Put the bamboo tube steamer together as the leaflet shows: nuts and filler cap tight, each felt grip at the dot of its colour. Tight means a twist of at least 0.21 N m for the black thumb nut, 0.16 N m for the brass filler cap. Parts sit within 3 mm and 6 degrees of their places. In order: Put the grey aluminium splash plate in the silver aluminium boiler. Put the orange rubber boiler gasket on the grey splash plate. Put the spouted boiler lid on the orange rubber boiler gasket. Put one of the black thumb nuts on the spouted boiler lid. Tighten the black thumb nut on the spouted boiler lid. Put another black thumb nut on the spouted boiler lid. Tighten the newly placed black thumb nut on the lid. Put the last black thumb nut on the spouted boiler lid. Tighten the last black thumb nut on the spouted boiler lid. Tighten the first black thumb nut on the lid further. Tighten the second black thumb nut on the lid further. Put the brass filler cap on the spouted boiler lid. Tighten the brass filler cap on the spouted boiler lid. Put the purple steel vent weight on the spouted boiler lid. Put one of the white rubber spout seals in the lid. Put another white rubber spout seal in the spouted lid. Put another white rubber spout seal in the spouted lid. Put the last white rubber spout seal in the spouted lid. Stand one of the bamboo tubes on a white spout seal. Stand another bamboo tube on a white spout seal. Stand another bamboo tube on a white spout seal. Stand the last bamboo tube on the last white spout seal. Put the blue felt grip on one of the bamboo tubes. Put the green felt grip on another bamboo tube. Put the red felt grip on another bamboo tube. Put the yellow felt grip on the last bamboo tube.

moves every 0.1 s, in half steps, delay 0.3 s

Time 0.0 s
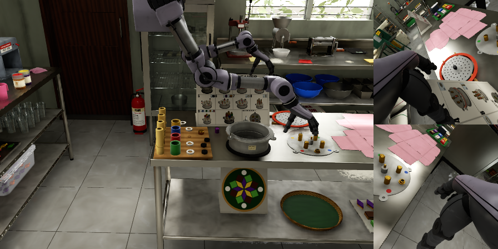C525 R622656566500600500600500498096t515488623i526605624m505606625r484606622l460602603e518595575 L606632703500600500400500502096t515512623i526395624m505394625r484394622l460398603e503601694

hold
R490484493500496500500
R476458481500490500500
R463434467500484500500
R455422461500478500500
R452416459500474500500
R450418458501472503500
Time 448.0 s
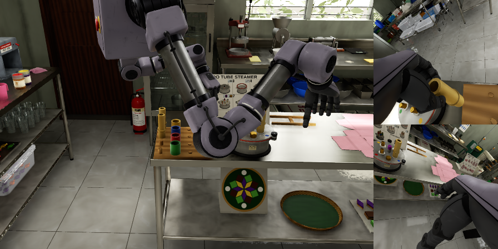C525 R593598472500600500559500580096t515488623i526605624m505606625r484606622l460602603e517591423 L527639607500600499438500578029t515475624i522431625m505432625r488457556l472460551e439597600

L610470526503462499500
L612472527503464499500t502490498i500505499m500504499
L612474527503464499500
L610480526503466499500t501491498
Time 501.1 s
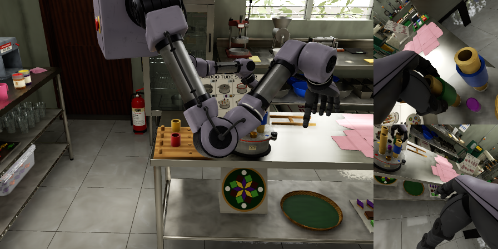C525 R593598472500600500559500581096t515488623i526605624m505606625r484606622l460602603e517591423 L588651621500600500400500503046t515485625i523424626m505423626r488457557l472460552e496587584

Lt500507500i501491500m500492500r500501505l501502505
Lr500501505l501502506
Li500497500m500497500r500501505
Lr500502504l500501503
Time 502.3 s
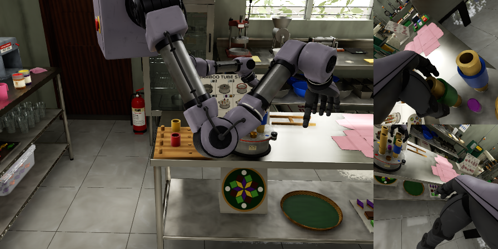C525 R593598472500600500559500581096t515488623i526605624m505606625r484606622l460602603e517591423 L588646621500600500400500503062t515492625i524415626m505415626r489460566l473463559e495587584

L469406495500524500500
L436436493500532500500
L405472491499538502500
L390512490498540504500
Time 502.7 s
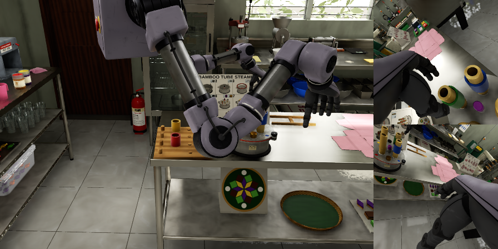C525 R593598472500600500559500581096t515488623i526605624m505606625r484606622l460602603e517591423 L585628621500600500401500511062t515492625i524415626m505415626r489460566l473463559e492589586

L390532490497538501500
L389544491497536501500
L389546491497532501500
L393548493499522502500
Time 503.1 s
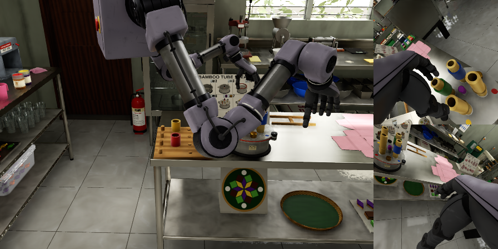C525 R593598472500600500559500581096t515488623i526605624m505606625r484606622l460602603e517591423 L565627619500600501407500537062t515492625i524415626m505415626r489460566l473463559e474596592

L395552492499510502500
L396552491497504501500
L393550489
L392546491
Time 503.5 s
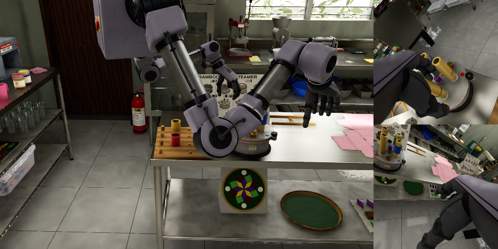C525 R593598472500600500559500581096t515488623i526605624m505606625r484606622l460602603e517591423 L545636617500600501414499551062t515492625i524415626m505415626r489460566l473463559e457598597

L395546492
L395548492
L395550492
L395554490
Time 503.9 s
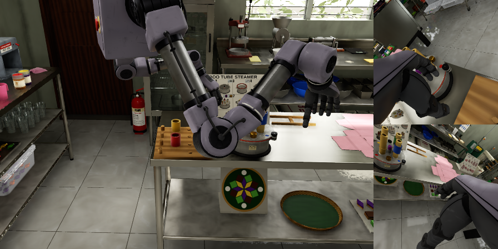C525 R593598472500600500559500581096t515488623i526605624m505606625r484606622l460602603e517591423 L520647615500600500415500552062t515492625i524415626m505415626r489460566l473463559e426594602

L399558490
L409566493
L420574497
L445578498
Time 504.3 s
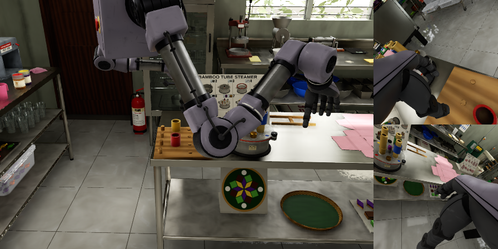C525 R593598472500600500559500581096t515488623i526605624m505606625r484606622l460602603e517591423 L499658613500600500415500552062t515492625i524415626m505415626r489460566l473463559e406584604

L471568499
L491542500
hold
hold
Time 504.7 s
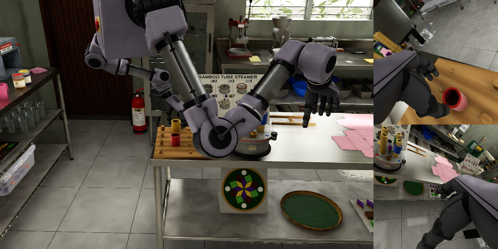C525 R593598472500600500559500581096t515488623i526605624m505606625r484606622l460602603e517591423 L486674612500600500415500552062t515492625i524415626m505415626r489460566l473463559e403585599

hold
hold
hold
L498518499
L497536496
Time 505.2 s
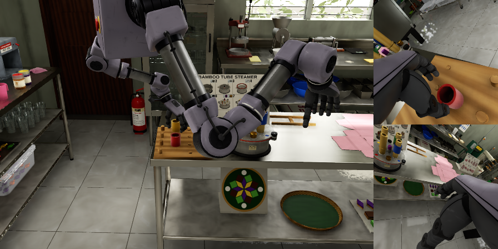C525 R593598472500600500559500581096t515488623i526605624m505606625r484606622l460602603e517591423 L486675612500600500415500552062t515492625i524415626m505415626r489460566l473463559e404586598

L497544496
L497540496
L500532500
L500528500
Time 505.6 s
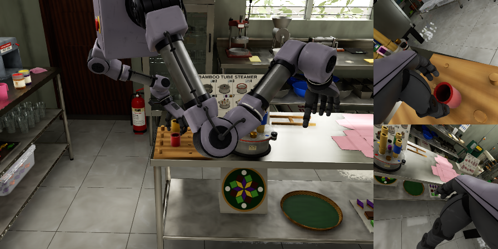C525 R593598472500600500559500580096t515488623i526605624m505606625r484606622l460602603e517591423 L486681612500600500415500552062t515492625i524415626m505415626r489460566l473463559e407589596

L501516503
hold
hold
L500500500
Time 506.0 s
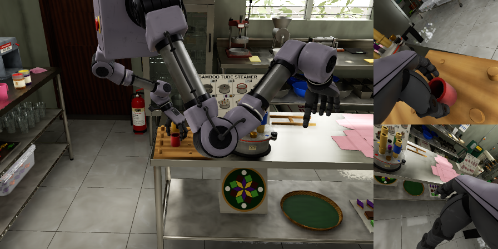C525 R593598472500600500559500581096t515488623i526605624m505606625r484606622l460602603e517591423 L486687612500600500415500552062t515492625i524415626m505415626r489460566l473463559e410592594

Li500501500m500502500
Lt500497500i500505500m500505500
Lt500493500i499508500m500509500
Lt500490500i499510500m500505500
Lt500491500i500505500m500505500
Lt500497500i500504500m500504500
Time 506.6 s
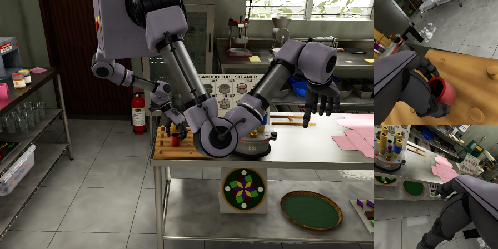C525 R593598472500600500559500581096t515488623i526605624m505606625r484606622l460602603e517591423 L486687612500600500415500552058t515490625i524418626m505418626r489460566l473463559e410592593

Lt501496499i500504499m500503499
Lt502485497i499510498m500508498r500499498l500499498
Lt502474493i499513497m500511496r500500497l500500497
Lt502477495i499511498m500510497
L502500501i499512498m500511497r500500497l500500498
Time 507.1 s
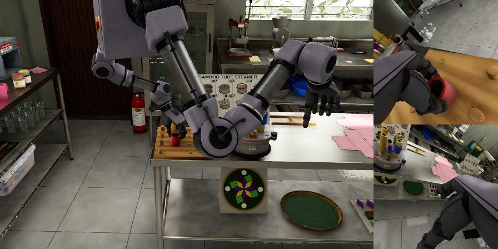C525 R593598472500600500559500581096t515488623i526605624m505606625r484606622l460602603e517591423 L486687612500600500415500552045t515484625i523425625m505424625r489460566l473463559e410592593

Lt502482497m500510498r500500497l500500498
Lt502484497i499510498m500508498l500500498
Lt502486498i499508499m500507499r500500497l500500498
L500496500t501488498m500506499l500499498
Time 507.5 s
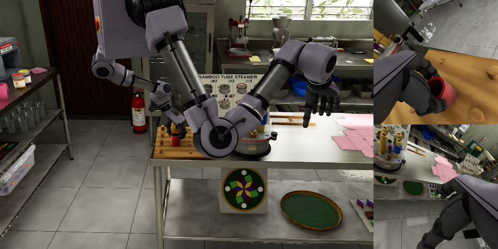C525 R593598472500600500559500581096t515488623i526605624m505606625r484606622l460602603e517591423 L486687612500600500415500552042t514482624i523425625m505424625r489460562l473462556e410592594

L501484498t501489498i499507499r500499497l500499498
L500468500i500507499m500505499l500499498
L502454501t501490499i500506499r500499498
L504442500r500499498l500499499
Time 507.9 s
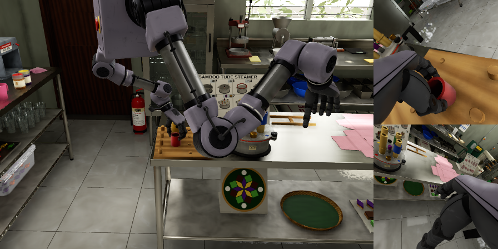C525 R593598472500600500559500581096t515488623i526605624m505606625r484606622l460602603e517591423 L486686612500600500415500552043t515483624i523426625m505425625r489460559l473462553e409591594

L514428499t501488499r500499499
L527416496501500498500
L547410493
L562414490
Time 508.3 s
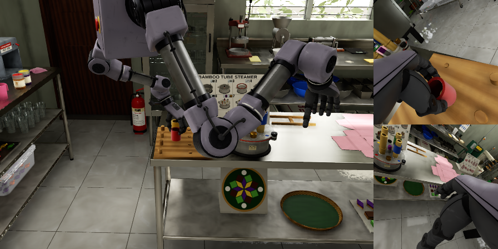C525 R593598472500600500559500581096t515488623i526605624m505606625r484606622l460602603e517591423 L487676612499600500415500552043t514484624i523426625m505425625r488458556l472461552e404586599

L578426489t501490498r500499499l500499499
L587434489
L597442488t501490499m500504499
L600448487t501489499
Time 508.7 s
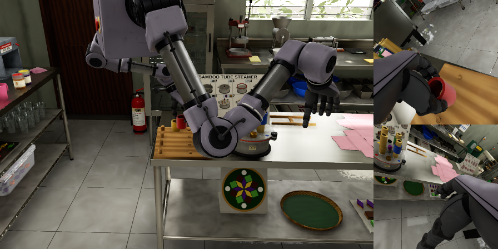C525 R593598472500600500559500580096t515488623i526605624m505606625r484606622l460602603e517591423 L497658610500600501415500552043t514483625i523426625m505425625r488458556l472461551e405585603

L602450486t501488498m500505498
L607448486
L606446488m500505499
L600448490
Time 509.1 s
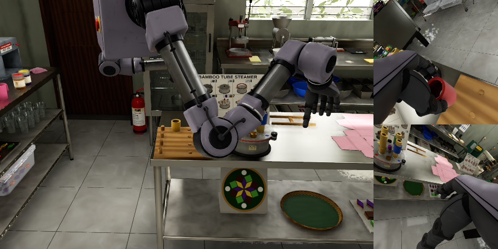C525 R593598472500600500559500580096t515488623i526605624m505606625r484606622l460602603e517591423 L514647608500600500415500552043t514484624i523426625m505425625r488457555l472460550e418593599

L599448489t502486498i500507499m500506499
L598450486
L598452486
L597456488t501487498
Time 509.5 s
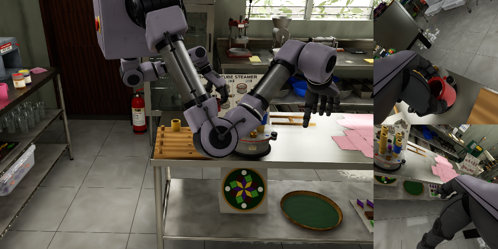C525 R593598472500600500559500580096t515488623i526605624m505606625r484606622l460602603e517591423 L539635606500600500415500552043t514483624i523426625m505424625r488457555l472460550e450602589

L587468489
L572482488
L549506489
L526524493
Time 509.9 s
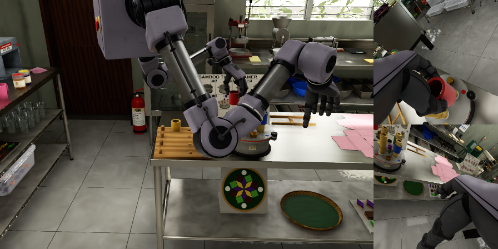C525 R593598472500600500559500580096t515488623i526605624m505606625r484606622l460602603e517591423 L559625603500600500415500552043t515483624i523426625m505425625r488457555l472460550e473599583

L508524497
hold
hold
hold
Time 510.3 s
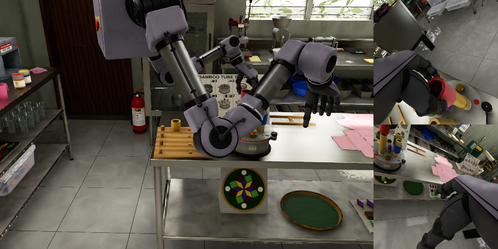C525 R593598472500600500559500581096t515488623i526605624m505606625r484606622l460602603e517591423 L568627601500600500415500552043t515483624i523426625m505425625r488457555l472460550e480597580

L499500497
L497502494
L497504494
L499506497
L500508500
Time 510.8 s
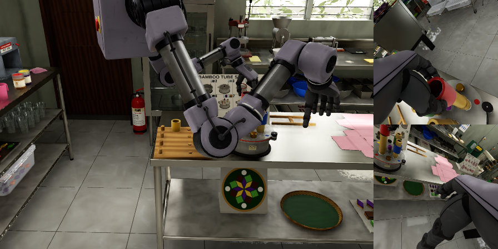C525 R593598472500600500559500581096t515488623i526605624m505606625r484606622l460602603e517591423 L568628601500600500415500552043t515483624i523426625m505425625r488457555l472460550e479598579

L500510500
L498510499
L500510500
L500510500
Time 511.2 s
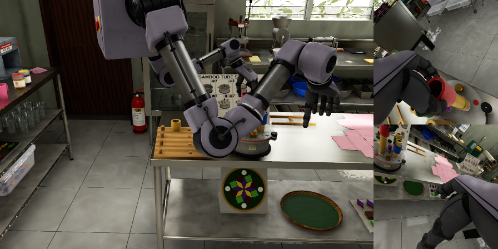C525 R593598472500600500559500581096t515488623i526605624m505606625r484606622l460602603e517591423 L568629600500600500415500552043t515483624i523426625m505425625r488457555l472460550e479598579

L500510500
L500508500
L500504500
hold
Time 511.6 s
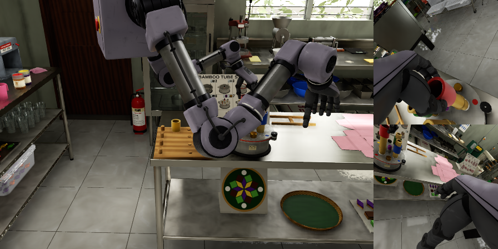C525 R593598472500600500559500581096t515488623i526605624m505606625r484606622l460602603e517591423 L567631600500600500415500552043t515483624i523426625m505425625r488457555l472460550e479598579

hold
L498524499
L497546501
L497560501
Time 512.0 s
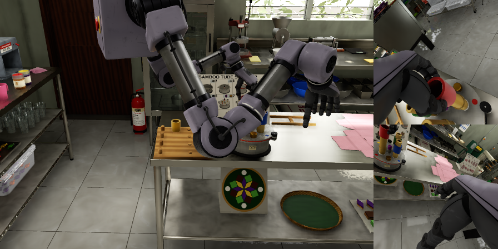C525 R593598472500600500559500581096t515488623i526605624m505606625r484606622l460602603e517591423 L567632600500600500415500552043t515483624i523426625m505425625r488457555l472460550e478598579

L501556503
L502550501t502488499
L502540501
L500530500
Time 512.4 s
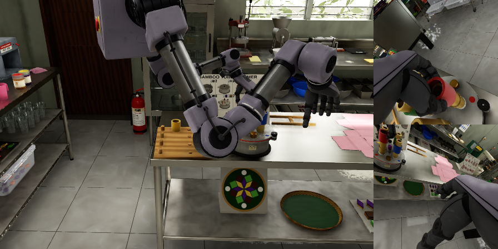C525 R593598472500600500559500581096t515488623i526605624m505606625r484606622l460602603e517591423 L567641601500600500415500552043t514483624i523426625m505425625r488457555l472460550e477599578

L499524502
L500514500t501489498i500506499
Lm500505498
Lt500490499m500505499
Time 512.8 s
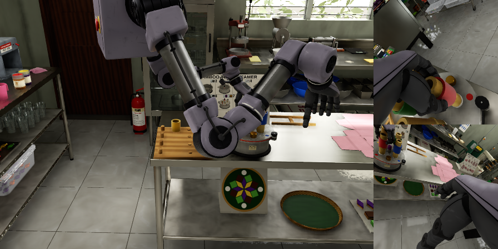C525 R593598472500600500559500581096t515488623i526605624m505606625r484606622l460602603e517591423 L567650601500600500415500552043t515483625i523426625m505425625r488457555l472460550e478599578

hold
Lt500488498m500505499
Lt501490499i500505499m500504499
Lt501497500i500502500m500501500
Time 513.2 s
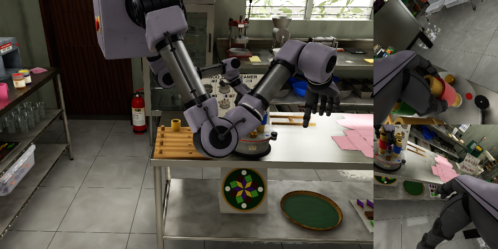C525 R593598472500600500559500581096t515488623i526605624m505606625r484606622l460602603e517591423 L568651601500600500415500552043t515484624i523426625m505425625r488457555l472460550e478599578

Lt500501500i500499500m500499500
Lt500501500
Lt500501500i500499500m500499500
Lt500501500i500499500m500499500
Lt500503500i500497500m500497500
Lt500506500i501492500m500494500r500501503l500501503
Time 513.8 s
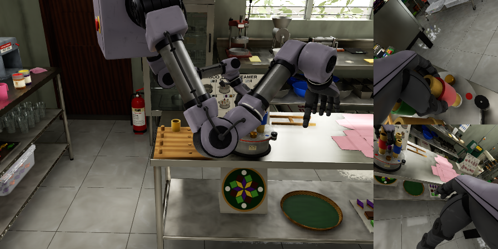C525 R593598472500600500559500581096t515488623i526605624m505606625r484606622l460602603e517591423 L568651601500600500415500552046t514485625i523425625m505423625r488457555l472460550e478599578

Lt501506500i501491500m500492500r500503506l501502505
Lr500503507l501502506
Lr500502506l500502505
Lr500500505l500501504
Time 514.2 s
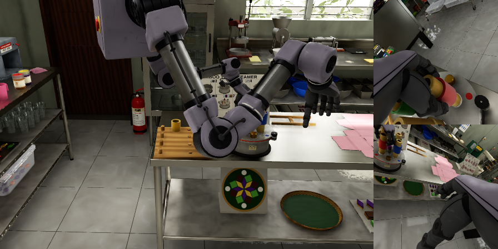C525 R593598472500600500559500581096t515488623i526605624m505606625r484606622l460602603e517591423 L568651601500600500415500552055t514489625i524419625m505419626r488458557l472460552e478599578

hold
L500498500
L500492500r500500501l500500501
L497476501
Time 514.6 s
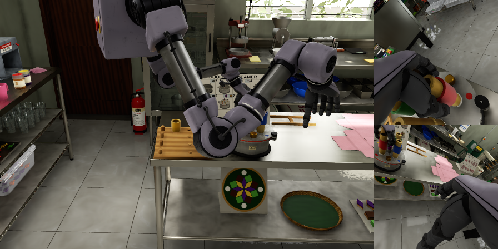C525 R593598472500600500559500581096t515488623i526605624m505606625r484606622l460602603e517591423 L568651601500600500415500552062t515492625i524415625m505415625r489460565l473463558e478599578

L497460501
L497442501
L495430504
L478428516499498502500
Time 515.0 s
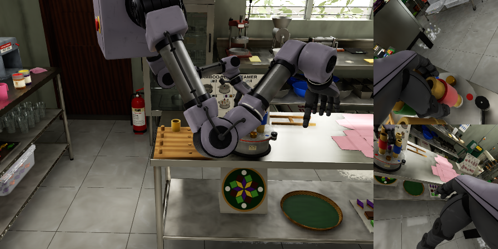C525 R593598472500600500559500581096t515488623i526605624m505606625r484606622l460602603e517591423 L567647601500600501415500552063t515492625i524415625m505415625r489460566l473463559e477599578

L457438530
L433478542499496502500
L419518550500496500500
L411544553499496502500
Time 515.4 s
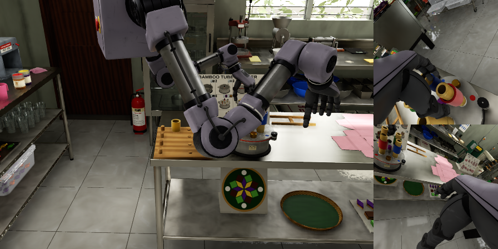C525 R593598472500600500559500581096t515488623i526605624m505606625r484606622l460602603e517591423 L563632604500600501414500551063t515492625i524415625m505415625r489460566l473463560e474599582

L413550554499496502500t500499500
L415552555498494499500
L414554556498494499500
L416552557500494500500
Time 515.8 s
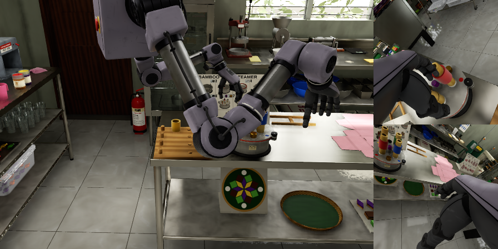C525 R593598472500600500559500581096t515488623i526605624m505606625r484606622l460602603e517591423 L545638614499600501413499548063t515492625i524415625m505415625r489460566l473463560e454600594

L420550557500494500500
L421550556500494500500
L418554556500494500500
L417554555500494500500
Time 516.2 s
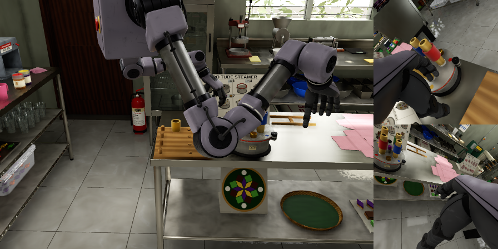C525 R593598472500600500559500581096t515488623i526605624m505606625r484606622l460602603e517591423 L528649626500600500410500545062t515492625i524415625m505415625r489460566l473463560e435594605

L414556556500494500500
L417554555500494500500
L419552555500496500500
L417550555500496500500
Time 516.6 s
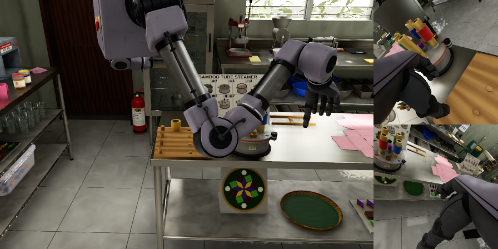C525 R593598472500600500559500581096t515488623i526605624m505606625r484606622l460602603e517591423 L510660638499600500409500541062t515492625i524415625m505415625r489460566l473463560e422586613

L417548554500496500500
L428542546500496500500
L443534535
L466520521
